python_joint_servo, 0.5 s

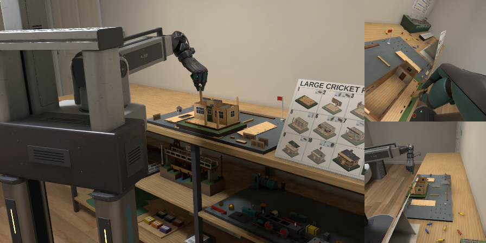R joints 3 94 53 -37 -101 100, 565 -137 200, 2 0 -100, -30 -95 0, 0, tips 15 39 122, 16 58 121, 7 32 73, -8 29 66, -17 31 58. Torso joints 715. Base. Camera -1055 -818 550, 87 42 -27, 42 -91 -5
arm.servo_j([0.050, 1.637, 0.053, -0.637, -1.763, 1.749])
arm.gripper.move(0.000)
arm.move_thumb(0.015, 0.039, 0.122)
arm.move_index(0.016, 0.058, 0.121)
arm.move_middle(0.007, 0.032, 0.073)
arm.move_ring(-0.008, 0.029, 0.066)
arm.move_little(-0.017, 0.031, 0.058)
torso.move(0.715)
base.move(0.000, 0.000, 0.000)

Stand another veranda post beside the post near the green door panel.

arm.servo_j([0.028, 1.501, 0.048, -0.607, -1.716, 1.908])
arm.move_thumb(0.016, 0.046, 0.120)
arm.move_index(0.017, 0.051, 0.119)
arm.move_middle(0.007, 0.032, 0.074)
arm.move_ring(-0.008, 0.029, 0.065)
arm.move_little(-0.016, 0.031, 0.059)
